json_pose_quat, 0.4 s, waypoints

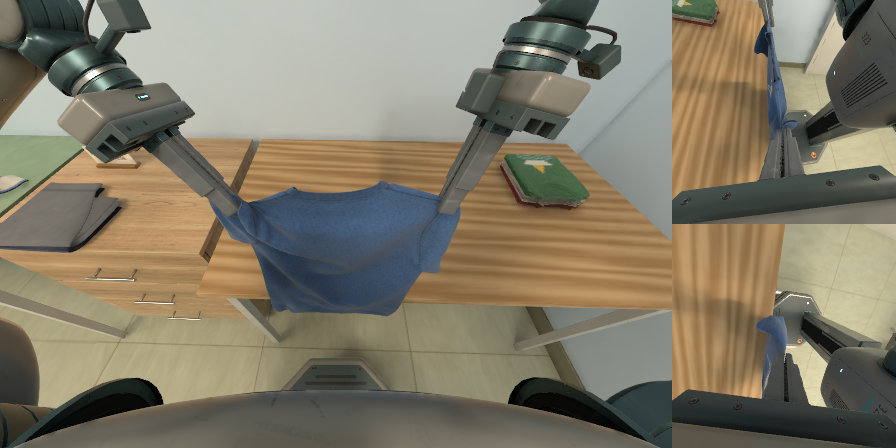R 362 -167 329, -26 21 -94, -96 0 27, 3. L 362 158 328, -22 -53 -82, -97 0 26, 3. Base. Head 0 52. Camera 130 0 575, 62 0 -79, 0 -100 0
{"right": {"position": [0.362, -0.167, 0.329], "rotation": [0.021, 0.688, -0.705, -0.168], "gripper": 0.003}, "left": {"position": [0.362, 0.158, 0.328], "rotation": [0.283, 0.698, -0.649, 0.104], "gripper": 0.003}, "base": [0.000, 0.000, 0.000], "head": [-0.001, 0.901]}

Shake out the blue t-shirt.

{"right": {"position": [0.422, -0.167, 0.294], "rotation": [0.020, 0.688, -0.707, -0.165], "gripper": 0.000}, "left": {"position": [0.422, 0.158, 0.292], "rotation": [0.280, 0.700, -0.649, 0.105], "gripper": 0.000}}
